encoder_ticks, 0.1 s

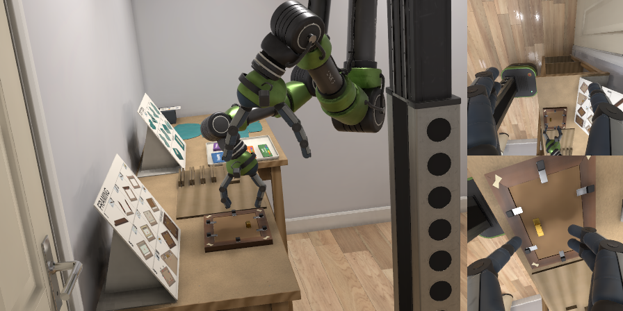R joints -25 4 79 21 -112 39, 394 -41 892, 9 -2 -100, 98 -18 9, 68, tips 0 -44 146, 12 41 147, -12 42 148. L joints 54 6 129 37 -108 137, 358 497 1192, 2 2 -100, 99 -14 2, 126, tips 0 75 145, 12 -74 147, -12 -74 147. Torso joints 828. Base. Camera 451 1565 1502, -3 -96 -28, -99 6 -11
1761,2095,2949,2284,779,2487,68,0,-44,146,12,41,147,-12,42,148,2667,2114,3515,2470,822,3611,126,0,75,145,12,-74,147,-12,-74,147,828,0,0,2048

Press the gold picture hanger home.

1717,2038,3084,2309,797,2634,109,0,-64,145,12,63,146,-12,63,147,2666,2114,3514,2470,823,3611,126,0,75,145,12,-74,147,-12,-74,147,828,0,0,2048
